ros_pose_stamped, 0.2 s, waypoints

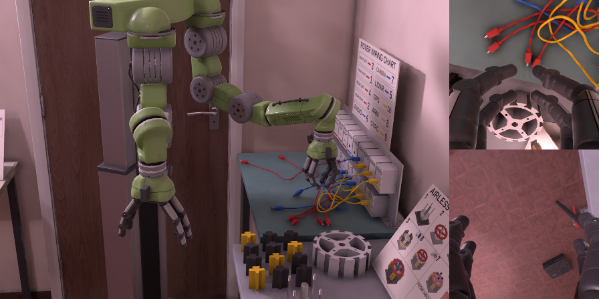R 297 -618 265, 0 0 -100, 100 7 0, 126, tips 18 -74 147, 18 74 147, -18 74 147, -18 -74 147. L 544 45 150, 0 0 -100, 78 63 0, 17, tips 18 17 147, 18 -16 147, -18 -17 146, -18 17 147. Base. Camera 847 -1629 918, -33 87 -37, 93 36 1
right_pose: {position: {x: 0.2966, y: -0.6177, z: 0.2647}, orientation: {x: -0.682, y: -0.732, z: 0.000, w: 0.002}}
right_gripper: {position: 0.1261}
right_thumb: {thumb_x: 0.0184, thumb_y: -0.0738, thumb_z: 0.1467}
right_index: {index_x: 0.0184, index_y: 0.0737, index_z: 0.1467}
right_middle: {middle_x: -0.0184, middle_y: 0.0737, middle_z: 0.1467}
right_ring: {ring_x: -0.0184, ring_y: -0.0737, ring_z: 0.1467}
left_pose: {position: {x: 0.5436, y: 0.0449, z: 0.1498}, orientation: {x: 0.431, y: 0.902, z: 0.000, w: 0.002}}
left_gripper: {position: 0.0170}
left_thumb: {thumb_x: 0.0185, thumb_y: 0.0167, thumb_z: 0.1467}
left_index: {index_x: 0.0184, index_y: -0.0163, index_z: 0.1467}
left_middle: {middle_x: -0.0184, middle_y: -0.0166, middle_z: 0.1465}
left_ring: {ring_x: -0.0184, ring_y: 0.0169, ring_z: 0.1467}
base: {forward: 0.0000, left: 0.0000, turn_left: 0.000}

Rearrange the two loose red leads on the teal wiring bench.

right_pose: {position: {x: 0.2962, y: -0.6173, z: 0.2650}, orientation: {x: -0.679, y: -0.734, z: 0.001, w: 0.000}}
left_pose: {position: {x: 0.5323, y: 0.0428, z: 0.1423}, orientation: {x: 0.500, y: 0.866, z: -0.002, w: 0.000}}
left_gripper: {position: 0.0172}
left_thumb: {thumb_x: 0.0185, thumb_y: 0.0169, thumb_z: 0.1470}
left_index: {index_x: 0.0184, index_y: -0.0164, index_z: 0.1469}
left_middle: {middle_x: -0.0184, middle_y: -0.0162, middle_z: 0.1465}
left_ring: {ring_x: -0.0184, ring_y: 0.0179, ring_z: 0.1471}
base: {forward: -0.0001, left: -0.0002, turn_left: 0.000}
